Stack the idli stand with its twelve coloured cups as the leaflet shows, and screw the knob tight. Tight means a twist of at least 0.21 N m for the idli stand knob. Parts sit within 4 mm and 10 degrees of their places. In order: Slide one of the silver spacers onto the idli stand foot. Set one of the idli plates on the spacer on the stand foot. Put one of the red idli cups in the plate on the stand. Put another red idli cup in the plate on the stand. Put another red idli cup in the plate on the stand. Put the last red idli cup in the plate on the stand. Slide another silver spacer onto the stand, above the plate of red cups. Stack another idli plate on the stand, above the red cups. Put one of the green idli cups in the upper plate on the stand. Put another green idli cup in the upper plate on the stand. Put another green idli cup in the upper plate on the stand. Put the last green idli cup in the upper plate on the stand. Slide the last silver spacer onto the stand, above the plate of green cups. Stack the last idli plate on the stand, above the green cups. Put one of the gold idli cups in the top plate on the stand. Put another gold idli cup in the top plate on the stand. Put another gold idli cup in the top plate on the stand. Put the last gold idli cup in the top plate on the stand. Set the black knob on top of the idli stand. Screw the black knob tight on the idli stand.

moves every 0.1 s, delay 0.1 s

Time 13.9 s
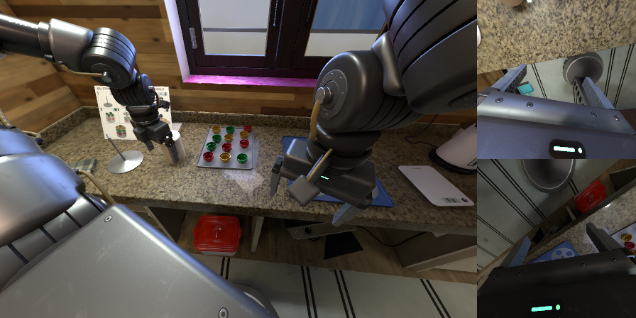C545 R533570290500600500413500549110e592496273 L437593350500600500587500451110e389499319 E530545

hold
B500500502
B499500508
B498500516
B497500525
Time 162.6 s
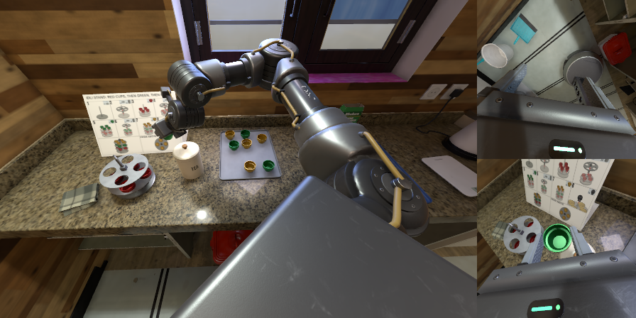C547 R430588368437560550562500579051e522534370 L370592205500600500572500569110e385498149 E457547

R455518465499497498500
R456520466499496498500
R459523467499496499500
R459526469499496499500
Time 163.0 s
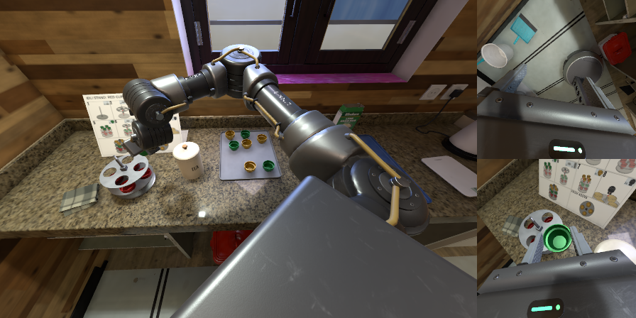C547 R412595354437562546559500581051e500537362 L370592205500600500572500569110e385498149 E457547

R458528473499496499500
R458527479499496499500
R465522486499497500500
R474516493
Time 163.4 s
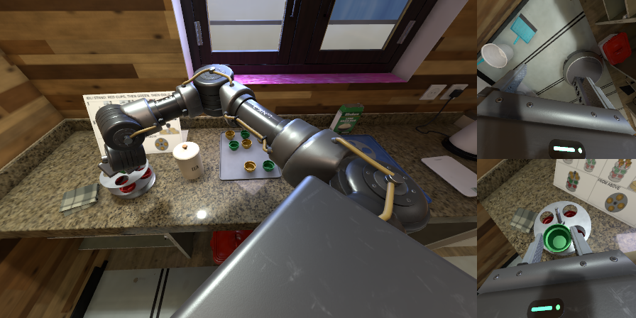C547 R394606343436564542554499584051e485545353 L370592205500600500572500569110e385498149 E457547

R487508498500499501500
R496502500
hold
hold
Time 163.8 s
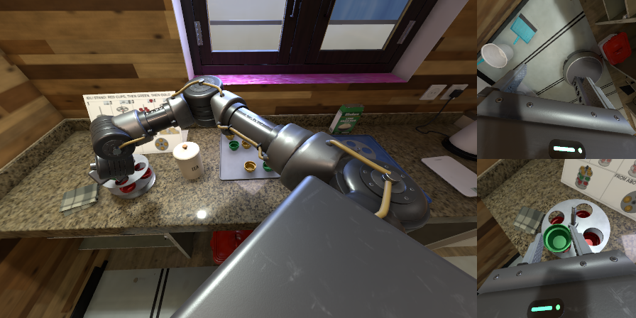C547 R387611340435564541553500585051e481549349 L370592205500600500572500569110e385498149 E457547

hold
R500507501
R500514502
R500521502
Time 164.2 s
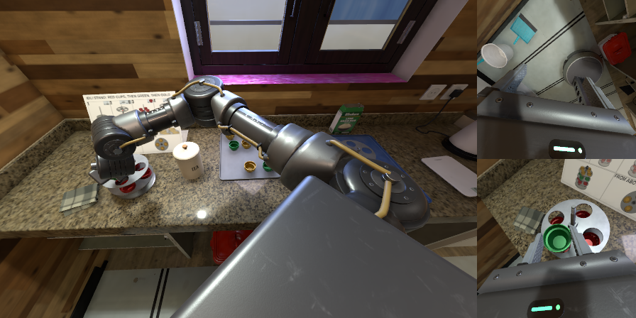C547 R387611341435564540553500585051e481550349 L370592205500600500572500569110e385498149 E457547

R501523502
R501521501
R501514501
R500506500
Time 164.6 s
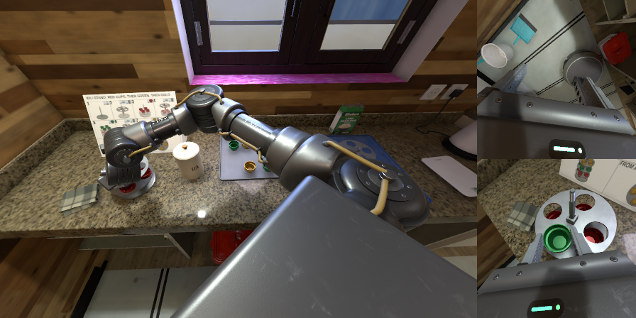C547 R387620341435564541553500585051e481555349 L370592205500600500572500569110e385498149 E457547

R500502500
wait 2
R500500500500500500514
R500500500500500500513
hold
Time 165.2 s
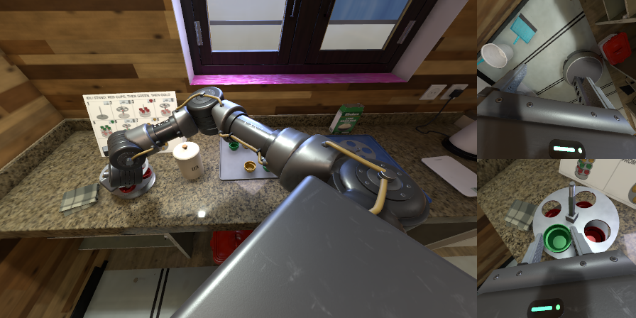C547 R387622342435564541553500585051e481557349 L370592205500600500572500569110e385498149 E457547

hold
hold
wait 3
R502489501
R505479503500499500500
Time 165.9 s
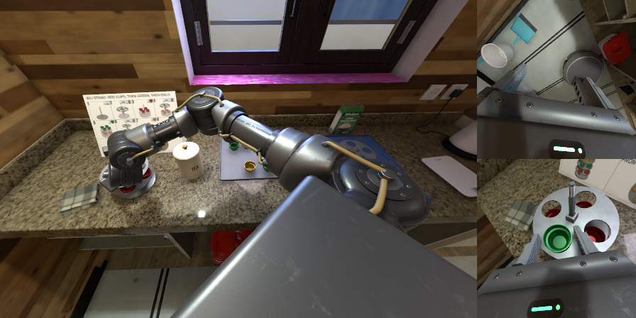C547 R387622342435564541553500585064e481557349 L370592205500600500572500569110e385498149 E457547

R517471510499498499500
R530470518499497498500
R538469524498497497500
R541471526498496497500
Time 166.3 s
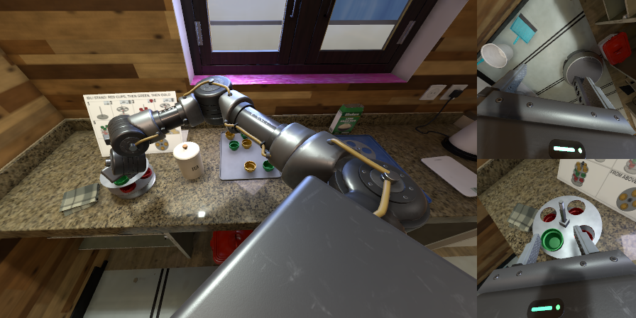C547 R393612345435565538551500586064e488550355 L370593205500600500572500569110e385498149 E457547

R543474527498496496500
R543478528498495496500
R543482531498495496500
R544487533498495496500
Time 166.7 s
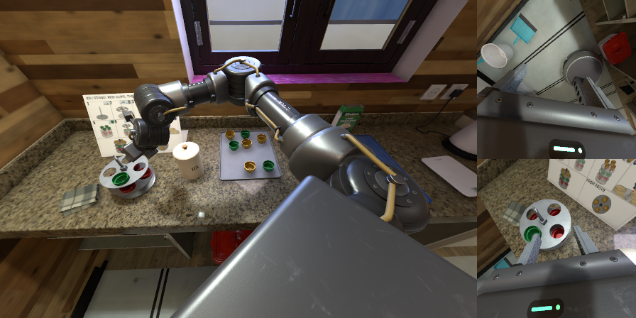C547 R410601356436569533545500589064e506542366 L370592205500600500572500569110e385498149 E457547

R546491534498496496500
R546492534498496497500e557496512
R546493533e555496508
R546494532500498499500
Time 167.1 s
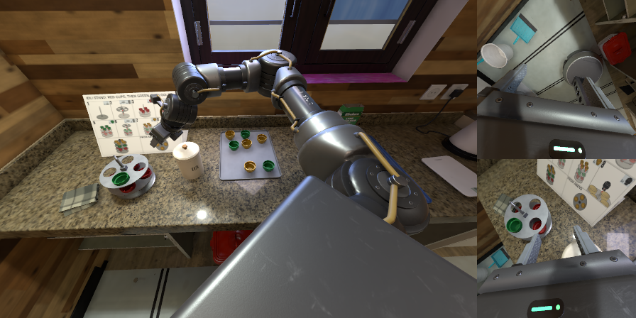C547 R428596370437573527540500592064e529540373 L370592205500600500572500569110e385498149 E457547

R547495531
R547498532
R546505532499500499500
R545512532499500498500
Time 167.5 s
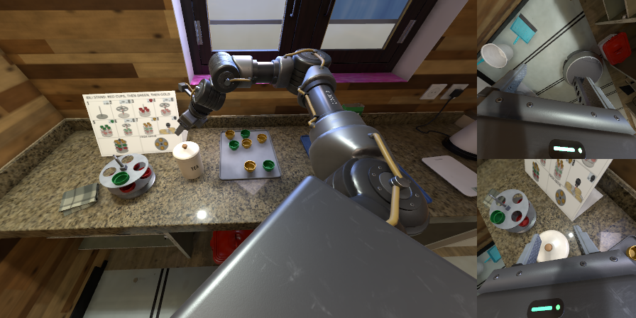C547 R448594383437573526538500593064e552541374 L370592205500600500572500569110e385498149 E457547

R544521532499500498500
R541528531499500497500e532512494
R539534529498500496500e526510494
R537536527498500496500
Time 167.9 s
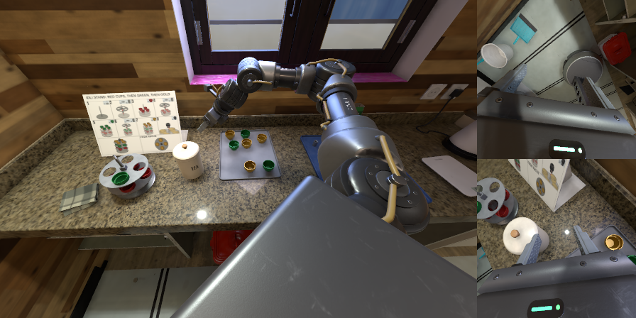C547 R465602396440576525538500593064e568546372 L369592205500600500572500569110e385498149 E457547

R537540523498500496500
R536541519499500496500
R535542515499500497500
R533542512499500497500
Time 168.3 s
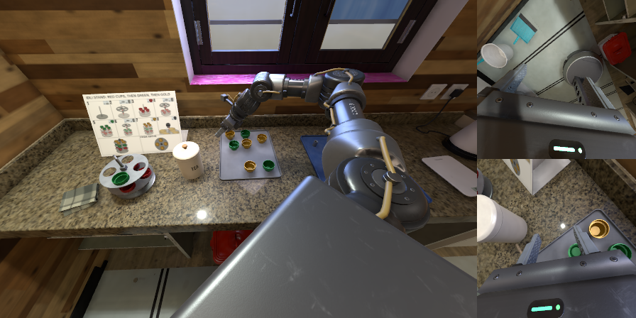C547 R480618406444580522537500593064e577551370 L370592205500600500572500569110e385498149 E457547

R528534508
R520524505500500499500
R511512502500500499500
R503504500
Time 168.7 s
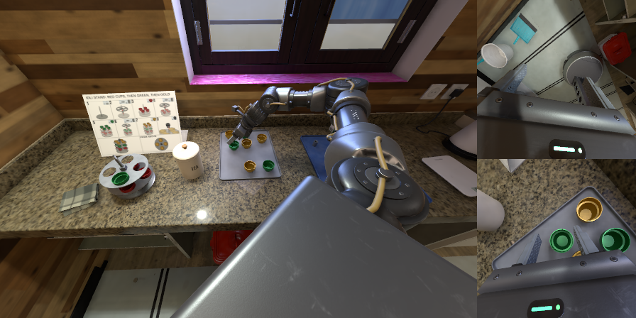C547 R492632410446582521537500593064e582556368 L369592205500600500572500569110e385498149 E457547

hold
hold
hold
R500503500
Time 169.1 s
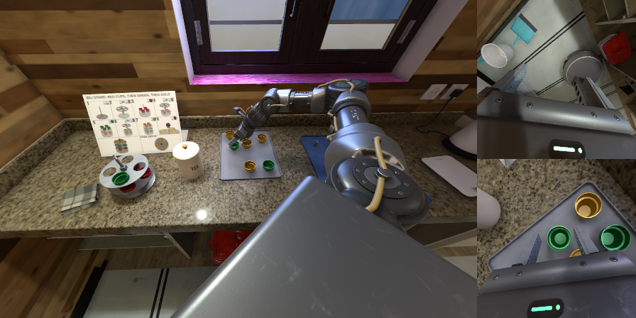C547 R493633410447582521537500593064e582556368 L370592205500600500572500569110e385498149 E457547

R500507500
R501512501
R501515501
R501514501
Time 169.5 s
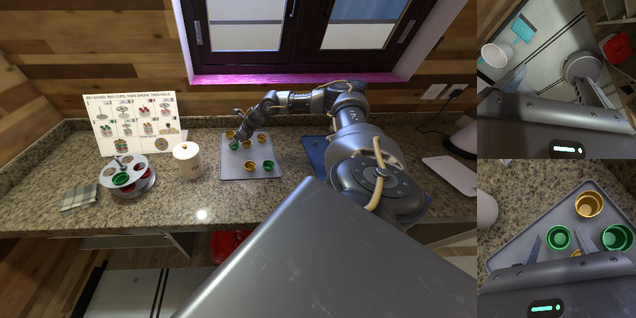C547 R493636410447582521537500593064e581558368 L370592205500600500572500569110e385498149 E457547

R500510500
R500505500
hold
hold
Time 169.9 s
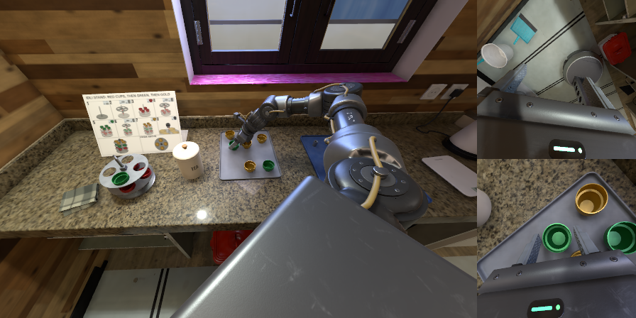C547 R493640411447582521537500593064e580559368 L370592205500600500572500569110e385498149 E457547

R500500500500500500460
R500500500500500500460
R500500500500500500460
R501500500500500500460
R501500500500500500490
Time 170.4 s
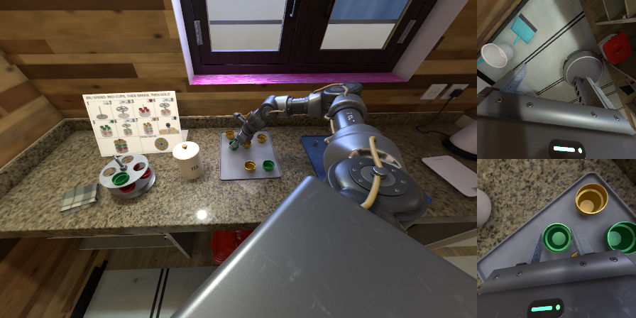C547 R493640411447582521537500593054e580559368 L370592205500600500572500569110e385498149 E457547

R500500500500500500490
R500500500500500500490
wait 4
R500487499
R499474499
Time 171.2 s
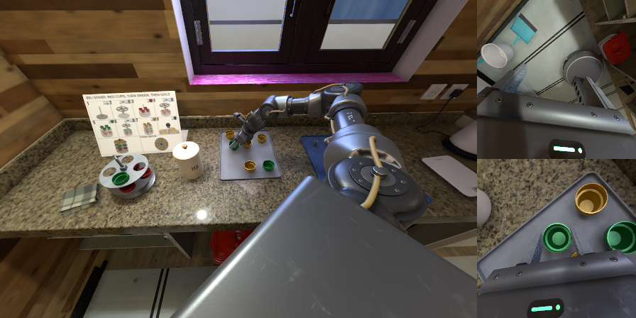C547 R493640411447582521537500593054e580559368 L370592205500600500572500569110e385498149 E457547

R496466499
R492469497
R486473497e493487504
R483481497
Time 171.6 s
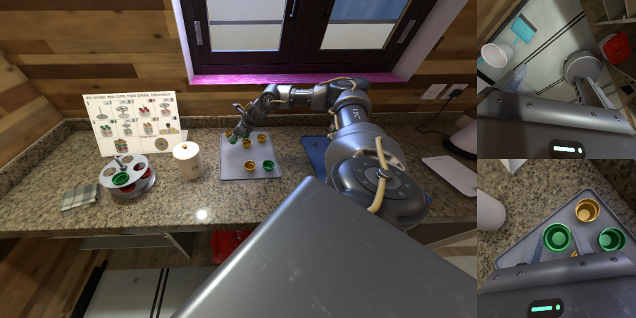C547 R491627410447582521537500593054e582555368 L369592205500600500572500569110e385498149 E457547

R488489498
hold
hold
hold
